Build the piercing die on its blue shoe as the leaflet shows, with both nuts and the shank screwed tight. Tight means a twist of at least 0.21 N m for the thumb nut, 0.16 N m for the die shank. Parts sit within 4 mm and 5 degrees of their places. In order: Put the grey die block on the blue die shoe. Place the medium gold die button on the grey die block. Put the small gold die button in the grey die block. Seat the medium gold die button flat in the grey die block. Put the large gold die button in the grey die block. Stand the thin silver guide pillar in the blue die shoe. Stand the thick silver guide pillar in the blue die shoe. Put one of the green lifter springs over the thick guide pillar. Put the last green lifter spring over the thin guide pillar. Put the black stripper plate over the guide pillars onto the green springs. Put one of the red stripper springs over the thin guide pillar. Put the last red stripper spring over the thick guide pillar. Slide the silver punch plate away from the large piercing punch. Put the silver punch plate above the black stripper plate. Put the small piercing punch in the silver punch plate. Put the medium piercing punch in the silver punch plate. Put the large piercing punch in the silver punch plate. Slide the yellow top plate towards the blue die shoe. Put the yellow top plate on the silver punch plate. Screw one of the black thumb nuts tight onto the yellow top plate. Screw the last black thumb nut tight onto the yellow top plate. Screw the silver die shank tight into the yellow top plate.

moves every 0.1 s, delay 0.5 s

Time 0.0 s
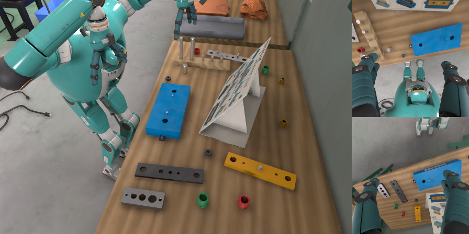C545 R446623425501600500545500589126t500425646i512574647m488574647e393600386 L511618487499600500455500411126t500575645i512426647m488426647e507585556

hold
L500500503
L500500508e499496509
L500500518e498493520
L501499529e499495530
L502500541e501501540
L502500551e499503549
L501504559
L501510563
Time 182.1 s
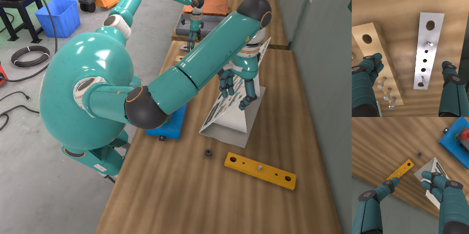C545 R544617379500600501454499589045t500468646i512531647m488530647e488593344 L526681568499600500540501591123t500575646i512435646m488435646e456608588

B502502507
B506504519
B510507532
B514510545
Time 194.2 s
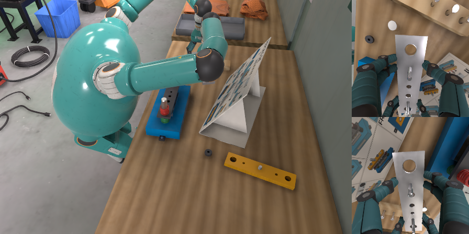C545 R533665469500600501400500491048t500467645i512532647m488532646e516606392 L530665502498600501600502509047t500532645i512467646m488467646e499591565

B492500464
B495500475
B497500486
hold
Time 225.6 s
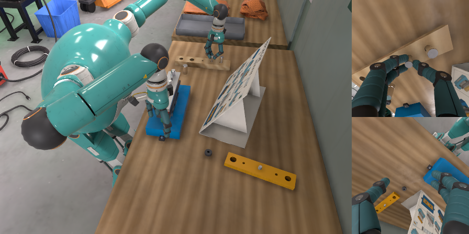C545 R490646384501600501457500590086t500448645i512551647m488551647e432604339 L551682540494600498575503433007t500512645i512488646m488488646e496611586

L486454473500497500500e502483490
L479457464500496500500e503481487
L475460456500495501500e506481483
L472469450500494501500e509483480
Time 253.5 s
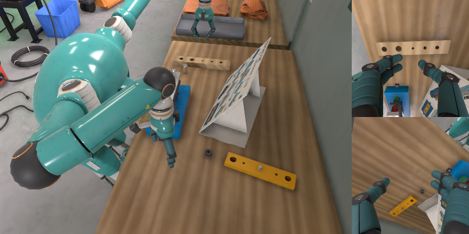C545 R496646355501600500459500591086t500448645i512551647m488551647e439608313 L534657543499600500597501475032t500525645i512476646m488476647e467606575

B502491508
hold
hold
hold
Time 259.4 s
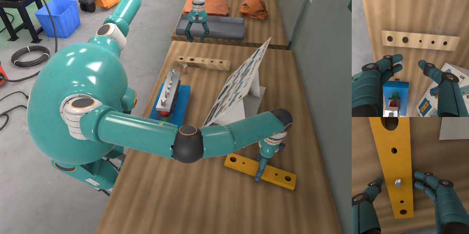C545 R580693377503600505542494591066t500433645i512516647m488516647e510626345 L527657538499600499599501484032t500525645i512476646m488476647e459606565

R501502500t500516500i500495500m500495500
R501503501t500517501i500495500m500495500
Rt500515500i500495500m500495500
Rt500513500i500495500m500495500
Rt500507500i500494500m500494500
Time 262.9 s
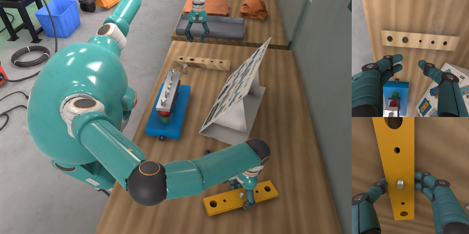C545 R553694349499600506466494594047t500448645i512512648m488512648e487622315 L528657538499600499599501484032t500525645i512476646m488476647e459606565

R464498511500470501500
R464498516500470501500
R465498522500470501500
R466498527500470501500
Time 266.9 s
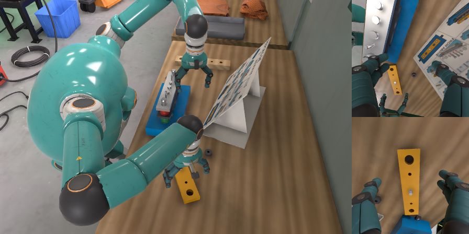C545 R511682357500600501404500471117t500432646i512566646m488565646e461613302 L516652428499600500599501517089t500554646i512447647m488448647e499585496

L486536466499497499500
L491526477
L494515486499499500500
L497507494
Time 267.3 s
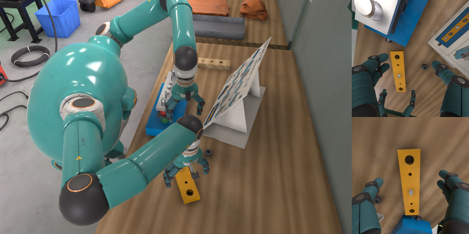C545 R511682357500600501404500471115t500433646i512566646m488565646e461613302 L508668403499600500597501525089t500554646i512447647m488448647e500592471

L499502499500500500500
hold
hold
R500504500t500503500i500495500m500495500 L501504500t500495500i500504500m500504500
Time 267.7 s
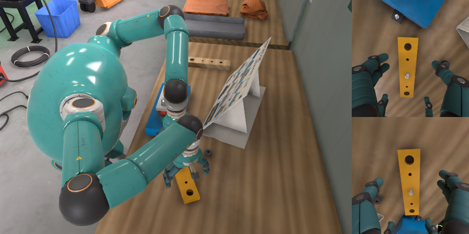C545 R511682357500600501404500471115t500433646i512566646m488565646e461613302 L502681390499600500596501528089t500554646i512447647m488448647e499598460

R500508500t500510500i500488500m500488500 L501508500t500494500i500505500
R500514499t500510500i500488500m500488500 L500514500t500495500i500505500m500504500
R501518498t500509499i500488500m500488500 L500518500i500505500m500504500
R501520499t500506499i500488500m500488500 L500521500t500499500i500505500m500505500
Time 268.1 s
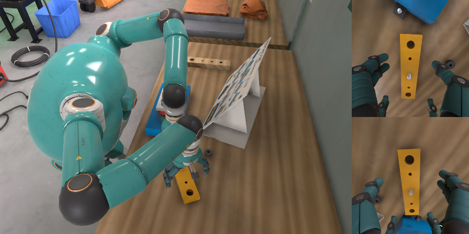C545 R511682357500600501404500471115t500433646i512566646m488565646e461613302 L501682388499600500596501529089t500554646i512447647m488448647e499600459

R501519500500501499500t500505500i500495500m500495500 L500520500t500499500
R500515500t500506500i500495500m500495500 L500515500t500497500m500503500
R499511500t500508500i500496500m500497500 L499510500t500497500
Rt500500501m500496500 L500505500t500499500i500502500m500502500
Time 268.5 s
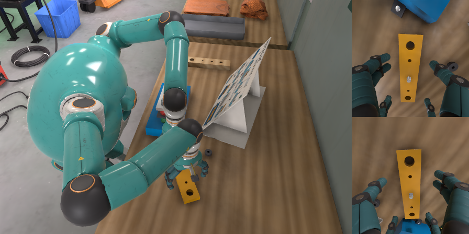C545 R511687357500600501404500471093t500443646i512554646m488553646e462615302 L502688388499600500596501529080t500549646i512452647m488452647e499603458

Rt500511500i500487499m500487499 L500502500t500491499i500509499m500509499
Rt500503500i500499500m500499500 Lt500498500i500503500m500502500
Li500498500m500499500
Rt500499500i500497501m500497501 Lt500497500i500503500m500504500
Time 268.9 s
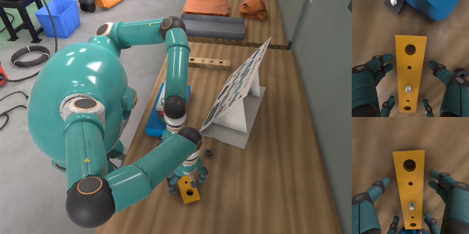C545 R512693357500600501404501472081t500449645i512547646m488546646e463616302 L502694388499600500596501529074t500547646i512456647m488456647e500606457

R501501500t500504500i500495500m500495500 L500501500t500495500i500505500m500505500
R501503500i500495500m500495500 L500502500i500505500m500505500
Rt500505500i500495500m500495500 Lt500495500i500505500m500505500
Rt500505500i500495500m500495500 Lt500495500i500505500m500505500
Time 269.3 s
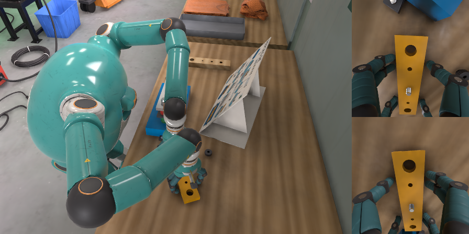C545 R511694357500600501404501471068t500456646i512541646m488541646e463616302 L502695388499600500596501529066t500543645i512460646m488459647e500606456

Rt500505500 Lt500495500m500505500
Rt500505500i500495500m500495500 Lt500495500i500505500m500505500
Rt500505500i500495500m500495500 Lt500501500i500500501m500505500
Rt500505500i500495500m500495500 Lt500501500m500505500
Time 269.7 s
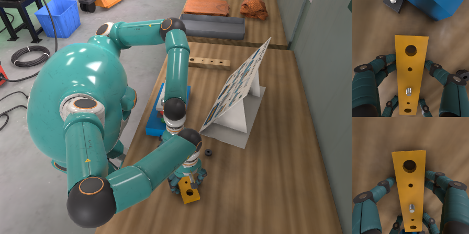C545 R512695357500600501404501471061t500459646i512537646m488537646e464617303 L501696388499600500596501529058t500538645i512464646m488463646e500607456

Rt500500499i500495500m500499500 Lt500493498i500505499m500505499
Rt500507498i500495499m500495499 Lt500478494i500515497m500514497
Rt500521495i500485497m500485497 Lt500467488i500525493m500524493
Rt500533488i500476493m500475493 Lt500465487i500527492m500527492
Rt500535487i500473492m500473492 Li500528492m500528492
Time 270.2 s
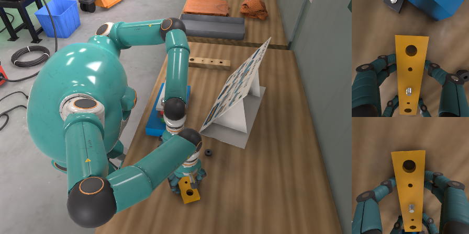C545 R511695357500600501404500472052t500465645i512533647m488533647e464617303 L501696388499600500596501529050t500534645i512467646m488468646e500607456

Ri500472492m500472492 L500501500
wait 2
R500499500 L500499500
R500496500 L500495500
R500490500 L500489500
R500483500 L500482500
R500476500 L499475500
R500469500 L499469500
R500465500 L500466500
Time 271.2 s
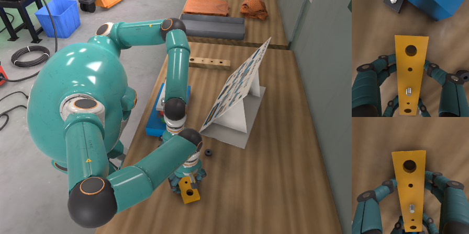C545 R512695357500600501404500471048t500468645i512532646m488532646e464617303 L501695388499600500596501529047t500532645i512468646m488468646e500607456

R500465501 L500465501
R501466504 L500465504
R502466507500501500500 L502465508500501500500
R503465513500502500500 L504465514500502500500
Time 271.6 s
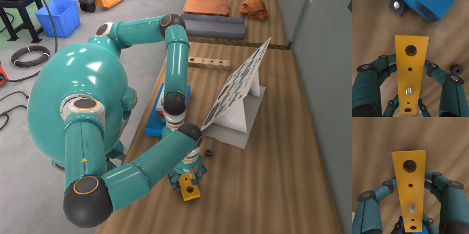C545 R512688357500600501404501471048t500468645i512532646m488532646e462615302 L501688388499600500596501529047t500533645i512468646m488468646e500604457

R504465519500503500500 L506465520500503500500
R504466525500504500500e521490512 L508465527500504500500
R504466530500505500500e526487517 L509466532500505500500
R503466537499506500500e531487520 L509466538501506500500
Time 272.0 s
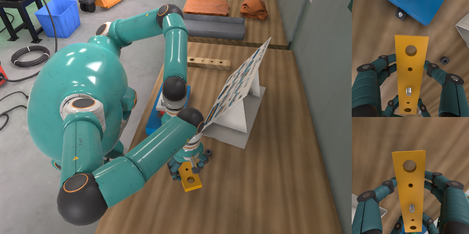C545 R512673358501600501404501471048t500468645i512532646m488532646e460613302 L502674389499600500596501529047t500532645i512468646m488468646e498597460

R502467541500507500500e533486525 L508467543501507500500
R500471544500508500500e532485527 L507471546500507501500
R497476545500508500500e530484530 L505476546500507501500
R495481545500508500500e527485530 L503480546501508500500
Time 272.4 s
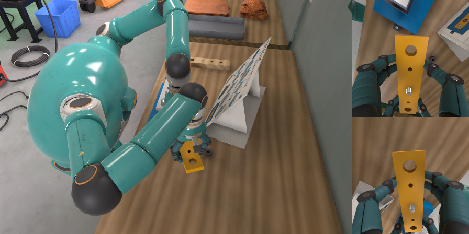C545 R513657368501600501403501477048t500468645i512532646m488532646e470608308 L506658400499600499597501523047t500533645i512468646m488468647e498588474

R492486544500508500500e524486531 L500486545501508500500
R489491543500508500500e521487530 L498490543500508500500
R487495542500508500500e519488531 L495495543500508500500
R485497542500508500500e516487531 L493496542501508500500
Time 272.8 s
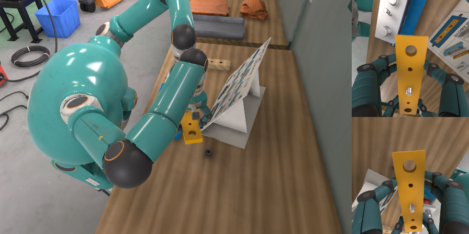C545 R513646386501600501401501488048t500468645i512532646m488532646e483602319 L509646419499600500599501512047t500533645i512468646m488468647e497583493

R482498541500508500500e514487533 L490498541501507501500
R479498539501507500500e511487533 L488497538501507501500e485503537
R478498536501507500500e509488531 L486497536500507500500e484503534
R479498531500507500500e506488529 L486497531500506500500e484503530
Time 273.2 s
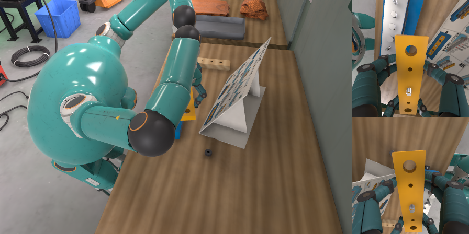C545 R509642405501600500400501499048t500468645i512532646m488532646e493596333 L509643438500600500600500500047t500533645i512468646m488468647e495583512

R481499527500506500500e504489526 L487498526501505500500e486504524
R484501521500504501500e503493521 L489500520501505500500e489504519
R487502516501503500500e502495516 L491501516500504500500e491504515
R491506511501503500500e502498511 L493505511500502501500e494504511
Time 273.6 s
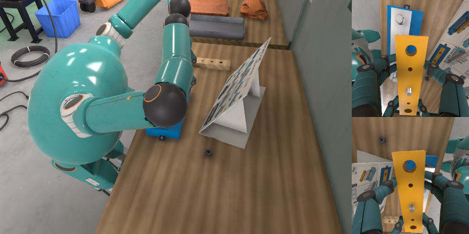C545 R502642420501600500400501509048t500468645i512532646m488532646e498592344 L505643453499600500600501491047t500533645i512468646m488468647e491585524

R494510507e503501507 L495509507e498504506
R497508503e502502503 L498508503501501500500e500503503
R499505500e501501501 L500504500e500501501
Re500501500
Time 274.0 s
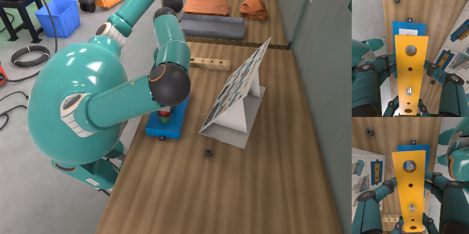C545 R494643432501600500401501517048t500468645i512532646m488532646e500587357 L499644465500600500598500483047t500533645i512468646m488468647e484587537

hold
hold
R499500500 L499500500
R499504500 L499504500
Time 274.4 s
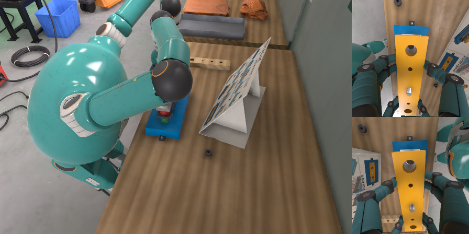C545 R492647434500600500402500518048t500468645i512532646m488532646e501588359 L498648467499600501598501481047t500533645i512468646m488468647e483589539

R498507499499500501500 L499507500499501501500
R498508499499501501500 L499509500
R499508500 L499509500
R499507500 L499507500
R499505499 L499505500
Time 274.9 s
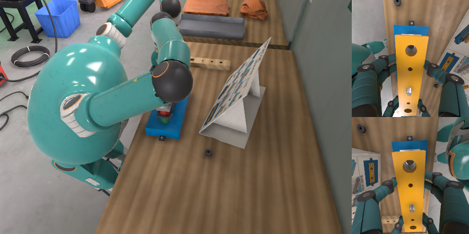C545 R492647433500600501402500518048t500468645i512532646m488532646e501588359 L498648467499600501598501481047t500533645i512468646m488468647e483589539

R500504499 L500504500
hold
hold
R499497500
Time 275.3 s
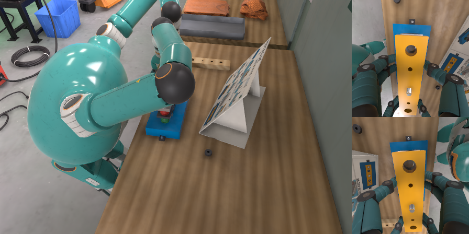C545 R492652433499600500402499519048t500468645i512532646m488532646e503591360 L498653467498600500598502481047t500533645i512468646m488468647e485591540

hold
R499498500 L499498500
R500501500e499498500 L499500500
R500504500 L499504501500500501500
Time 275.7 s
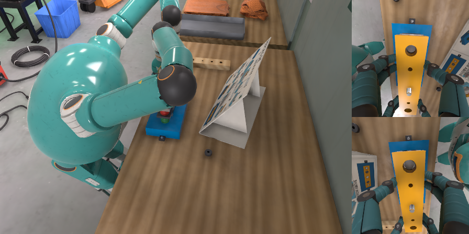C545 R492655433499600500402499519048t500468645i512532646m488532646e503592360 L498656466498600500598502481047t500533645i512468646m488468647e485592540

R499507500 L500507501
R499509500500500501500 L499510500
R499508500 L499508500
R499506500 L499505500
R499502500 L499502500
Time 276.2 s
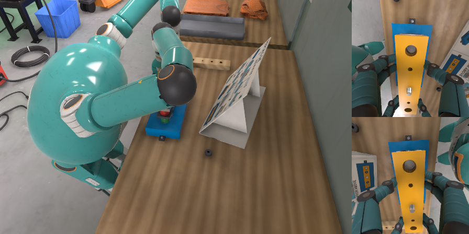C545 R492656433499600500402499519048t500468645i512532646m488532646e503591360 L498656466498600500598502481047t500533645i512468646m488468647e485592540

hold
hold
R500500500t500526492i500478494m500478494 L500500500t500474492i500521494m500521494
Rt500509499i500492499m500492499 L500499500t500491499i500507499m500507499
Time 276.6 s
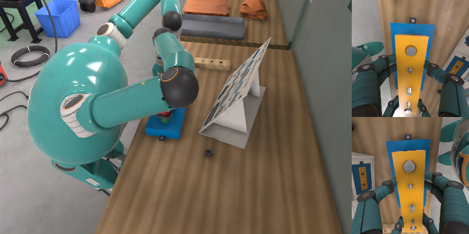C545 R492660433498600500402498519048t500468645i512532646m488532646e505594361 L498661467497600500598503481047t500533645i512468646m488468647e487594540

R499498499t500499500i500501500m500501500 L499498500t500501500i500499500m500499500
Rt500498500i500502500m500502500 Lt500502500i500498500m500498500
R500498500t500497500i500503500m500503500 L500498500t500503500i500497500m500497500
R500498500t500497500i500504500m500504500 L500498500t500503500i500496500m500496500
R500498500t500488500i500511500m500511500 L500498500t500512500i500489500m500488500
R500497500t500484500i500516500m500516500 L500497500t500516500i500484500m500484500
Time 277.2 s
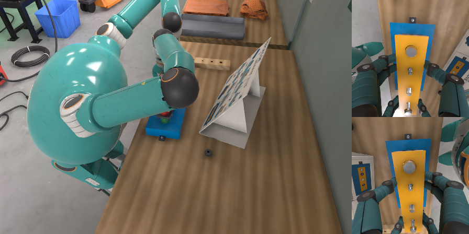C545 R492661434499600500402499519049t500467645i512532647m488533647e505594360 L498662467498600500598502481049t500533645i512467647m488468647e487594540

R500493500 L500493501t500513500
R500489498 L500489502e494493501
R499485495 L501484505
R498481491e491490489 L502481509i500499500
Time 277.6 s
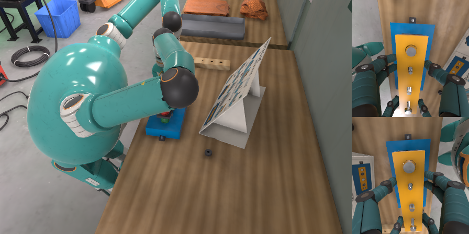C545 R492660433499600500402499519056t500463645i512536647m488536647e505594360 L497661467497600500598503481056t500537645i512464647m488464647e487594540

R497480486 L503480514
R496482482 L503481518
R497486481 L503485518
R497489484 L503490516
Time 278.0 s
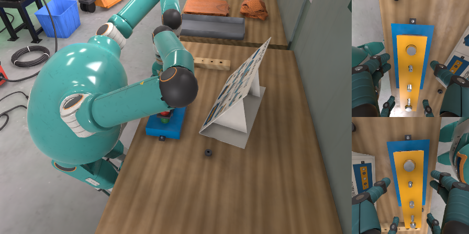C545 R492656433498600500402499519085t500448646i512550647m488550647e503592359 L498657467497600500598503481085t500551645i512449647m488450647e485592541

R498493489 L502494511
R499496494 L501496506
L501498503
R500500499
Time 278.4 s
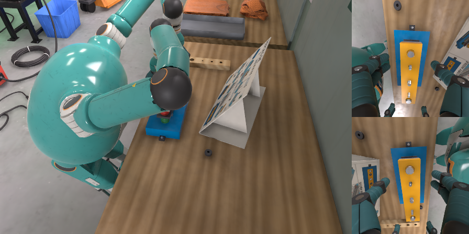C545 R490648426499600500402499519086t500448645i512551647m488551647e499589351 L499649474497600500598502481085t500552645i512449647m488449647e479592546

hold
hold
R502500495500502500500 L501496495500499500500t500495500i500504500m500504500
R504499488500504500500 L504489489500497500500t500487500i500512500m500511500
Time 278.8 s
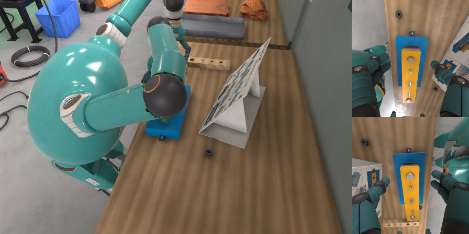C545 R489646422499600500402499519086t500448645i512551647m488551647e498589348 L500647478497600500598503481085t500552645i512449647m488449647e477593548

R508499477500508499500e488501476 L508479480500494500500t500488500m500511500
R511500466500512499500e483505466 L511471470500492500500i500512500m500512500
R513500454500516500500e476510456 L515469459501489499500t500496500i500505500m500505500
R514500445500519500500e468514450 L518472451501486499500t500497500i500505500m500505500e518476451
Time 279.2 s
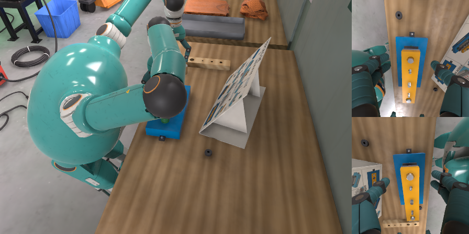C545 R489646422498600500402499519086t500448645i512551647m488551647e498589348 L500646478497600500598503481085t500552645i512449647m488449647e477593548

R513500439500521499500e461516449 L520481445500484500500e518480446
R510500437499522499500e456518453 L522489442499483499500t500488498i500510498m500510498e517486444
R507500437499522500500e453519458 L522496442499483499500t500496500i500503500m500503500e516491442
R503500437499522500500e451520464 L522499443500483499500t500500501i500499500m500499500
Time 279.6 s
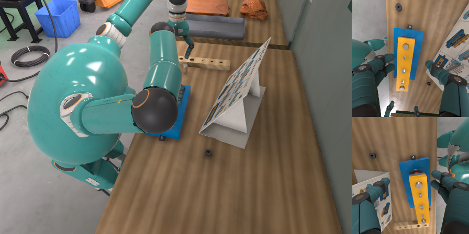C545 R494646408499600500407499536086t500448645i512551647m488551647e490592333 L505635465498600500600502493060t500539645i512462647m488462647e484585535

R500500437499523499500e449519470 L522500442500483499500t500505501i500496501m500497501
R497500437499523499500 L522501442499483499500m500498500
R493499437499522500500 L522500442499484499500
R490500438499522500500 L522501444500484499500
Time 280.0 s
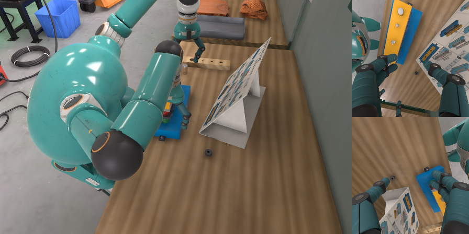C545 R498646384500600501421499561086t500448645i512551647m488551647e476598316 L513629444498600500599502515048t500533645i512468646m488467646e490579517

R488500442499521500500 L519501450500485499500
R486499446499519500500 L517502457500487499500
R486499454499516500500 L514508466499490499500
R487500461499514500500 L510516474499493499500
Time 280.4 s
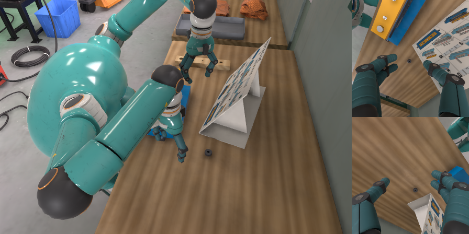C545 R498646357501600501446499584086t500448645i512551647m488551647e454606303 L522629418498600500592502539054t500536646i512465647m488466647e494579490

R490500472499510500500 L507526484500495499500
R493500483499506500500 L504536492
R497500492499503500500 L503543497
L502546500
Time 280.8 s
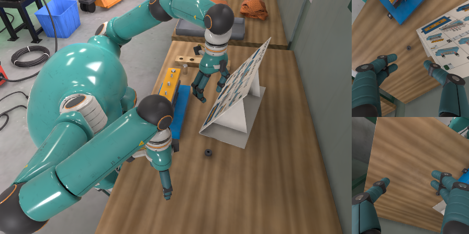C545 R492646330501600501476499597086t500448645i512551647m488551647e430615298 L531631396498600500581502559054t500536646i512465647m488465646e491590456

L501548500
L500549500
L500549500
L500548500
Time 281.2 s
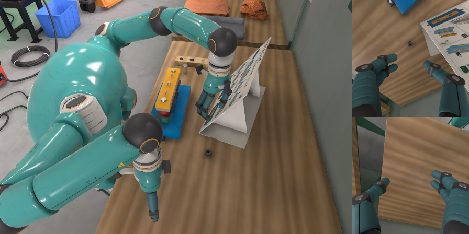C545 R489646321501600500487500599086t500448645i512551647m488551647e423617299 L533645391499600500578501562054t500536646i512465647m488465646e494596454

L500543500
L500536500
L500526500e503509499
L500517500e501504499
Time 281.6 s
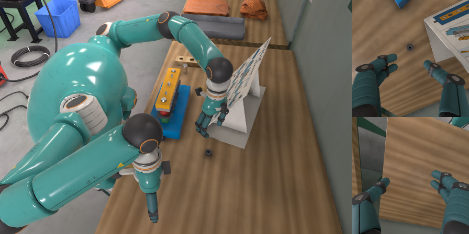C545 R489646321501600500487500599086t500448645i512551647m488551647e423617299 L533664391499600500578501562054t500536646i512465647m488465646e498601457

Re498497501 L500508500
hold
hold
hold
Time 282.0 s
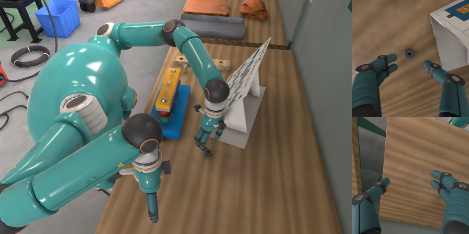C545 R489646321501600500487500599086t500448645i512551647m488551647e424617299 L533682391499600500578501563054t500536646i512465647m488465646e502609458

L501504500t500495500i500505500m500505500
L500510500
L500517500t500495500i500505500m500505500
L500521500t500495500i500506500m500505500
